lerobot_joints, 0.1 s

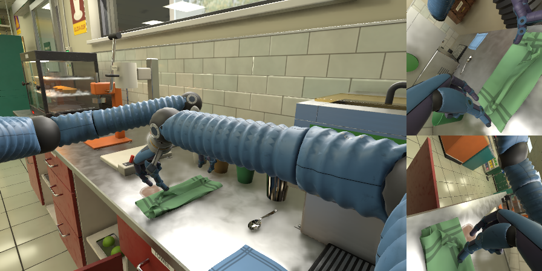R joints 87 0 -91 93 77 -50 -19, 578 385 962, 34 8 -94, -32 95 -4, 26, tips 15 11 144, 15 69 142, 6 35 80, -9 31 71. L joints 70 52 -61 82 107 -85 -74, 781 384 961, 9 3 -100, 15 99 4, 25, tips 16 -12 144, 15 -68 141, 6 -36 80, -9 -32 70. Torso joints 382. Camera 224 -176 1301, 67 69 -27, 72 -70 1
{"right_j1.pos": 87.5, "right_j2.pos": -0.4, "right_j3.pos": -91.0, "right_j4.pos": 92.8, "right_j5.pos": 76.6, "right_j6.pos": -50.1, "right_j7.pos": -19.2, "right_grip.pos": 22, "right_thumb_x.pos": 15.4, "right_thumb_y.pos": 11.5, "right_thumb_z.pos": 144.1, "right_index_x.pos": 15.0, "right_index_y.pos": 68.7, "right_index_z.pos": 141.8, "right_middle_x.pos": 6.1, "right_middle_y.pos": 35.5, "right_middle_z.pos": 80.0, "right_ring_x.pos": -8.9, "right_ring_y.pos": 31.4, "right_ring_z.pos": 70.8, "left_j1.pos": 70.1, "left_j2.pos": 52.4, "left_j3.pos": -60.8, "left_j4.pos": 82.4, "left_j5.pos": 107.0, "left_j6.pos": -84.9, "left_j7.pos": -73.5, "left_grip.pos": 21, "left_thumb_x.pos": 15.8, "left_thumb_y.pos": -11.9, "left_thumb_z.pos": 144.2, "left_index_x.pos": 15.2, "left_index_y.pos": -68.1, "left_index_z.pos": 141.4, "left_middle_x.pos": 6.2, "left_middle_y.pos": -35.6, "left_middle_z.pos": 79.5, "left_ring_x.pos": -8.7, "left_ring_y.pos": -31.7, "left_ring_z.pos": 69.8, "t1.pos": 382.0}

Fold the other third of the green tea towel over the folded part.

{"right_j1.pos": 87.3, "right_j2.pos": -0.4, "right_j3.pos": -90.7, "right_j4.pos": 93.2, "right_j5.pos": 78.6, "right_j6.pos": -50.6, "right_j7.pos": -21.8, "right_grip.pos": 20, "right_thumb_x.pos": 14.4, "right_thumb_y.pos": 11.5, "right_thumb_z.pos": 144.1, "right_index_x.pos": 15.0, "right_index_y.pos": 69.7, "right_index_z.pos": 141.8, "right_middle_x.pos": 6.1, "right_middle_y.pos": 34.5, "right_middle_z.pos": 80.0, "right_ring_x.pos": -8.9, "right_ring_y.pos": 31.4, "right_ring_z.pos": 69.8, "left_j1.pos": 70.3, "left_j2.pos": 51.9, "left_j3.pos": -60.8, "left_j4.pos": 81.7, "left_j5.pos": 107.1, "left_j6.pos": -85.5, "left_j7.pos": -75.2, "left_grip.pos": 19, "left_thumb_x.pos": 14.8, "left_thumb_y.pos": -15.9, "left_thumb_z.pos": 145.2, "left_index_x.pos": 15.2, "left_index_y.pos": -65.1, "left_index_z.pos": 141.4, "left_middle_x.pos": 6.2, "left_middle_y.pos": -34.6, "left_middle_z.pos": 78.5, "left_ring_x.pos": -8.7, "left_ring_y.pos": -31.7, "left_ring_z.pos": 68.8, "t1.pos": 382.1}
